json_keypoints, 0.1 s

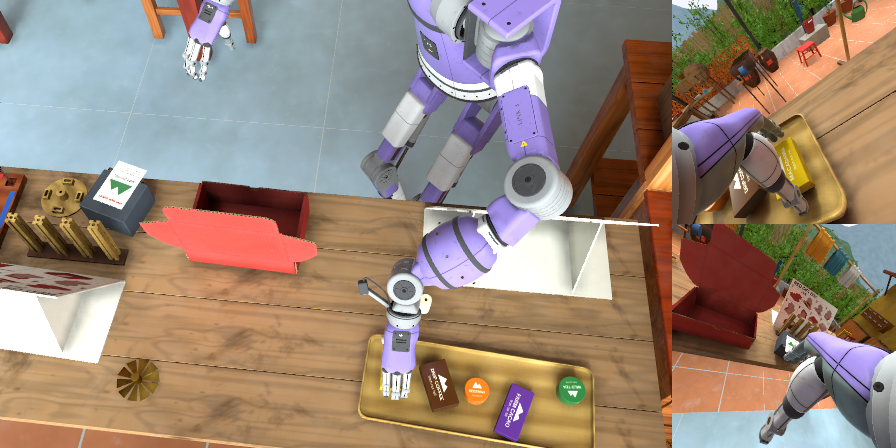R 430 -294 1007, 9 3 -100, 94 33 9, 96, tips 15 -12 123, 21 104 125, 4 106 125, -12 106 121. L 537 461 821, -1 0 -100, -69 -73 0, 96, tips 15 9 124, 21 -102 125, 4 -103 126, -12 -103 122. Base. Camera 855 716 2142, -29 -39 -88, -78 62 -2
{"right": {"points": [419.8, -297.7, 1126.0, 375.9, -313.4, 1001.2, 484.9, -275.3, 1011.9], "thumb": [14.8, -12.1, 123.0], "index": [21.0, 104.0, 124.8], "middle": [4.0, 106.4, 125.4], "ring": [-12.4, 106.4, 121.3]}, "left": {"points": [538.0, 460.6, 941.2, 497.6, 418.3, 821.4, 577.1, 502.8, 821.0], "thumb": [15.2, 8.6, 124.1], "index": [20.7, -102.3, 125.3], "middle": [4.0, -102.7, 125.8], "ring": [-12.4, -102.8, 121.5]}, "base": [0.0, 0.0, 0.000]}

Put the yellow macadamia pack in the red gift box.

{"right": {"points": [419.6, -297.7, 1126.1, 375.7, -313.3, 1001.2, 484.8, -275.2, 1012.0], "thumb": [14.9, -12.2, 123.1], "index": [21.1, 105.9, 124.8], "middle": [4.1, 106.6, 125.4], "ring": [-12.4, 106.6, 121.2]}, "left": {"points": [537.0, 461.2, 924.5, 497.0, 419.1, 804.6, 576.4, 503.6, 804.5], "thumb": [15.3, 8.7, 124.3], "index": [20.7, -102.4, 125.2], "middle": [4.0, -102.5, 125.8], "ring": [-12.4, -103.0, 121.5]}, "base": [0.0, -0.3, 0.000]}
